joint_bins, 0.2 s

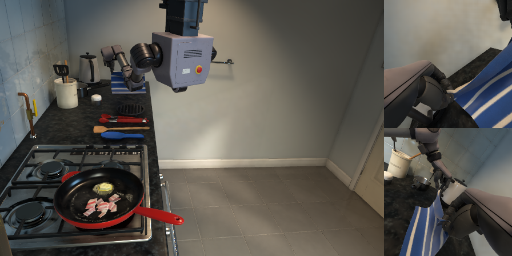R joints 33 -2 104 40 -93 -26, 604 -119 164, 15 31 -94, 65 68 33, 0, tips 15 40 122, 21 53 123, 5 45 63, -12 43 56, -28 40 51. L joints 43 -17 80 7 -76 -23, 695 67 146, 21 -13 -97, -84 49 -25, 0, tips 15 -40 123, 21 -54 124, 5 -45 63, -12 -43 56, -28 -40 51. Torso joints 656. Base. Camera -1137 962 695, 65 -63 -43, -66 -75 10

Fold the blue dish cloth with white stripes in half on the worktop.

134 136 101 136 145 115 0 128 128 128 128 128 128 128 128 128 128 128 128 128 128 128 138 129 92 130 155 127 0 128 128 128 128 128 128 128 128 128 128 128 128 128 128 128 128 128 128 128
